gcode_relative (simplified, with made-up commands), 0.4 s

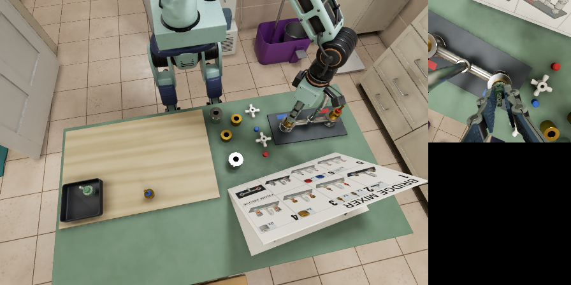R 480 316 992, 0 0 -100, 66 -75 0, 16. Base. Camera 804 -32 1639, -39 8 -92, 20 98 1

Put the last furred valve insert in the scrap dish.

G91 G1 X5.8 Y-39.6 Z32.2 A0.0 B0.0 C0.0 S8.8
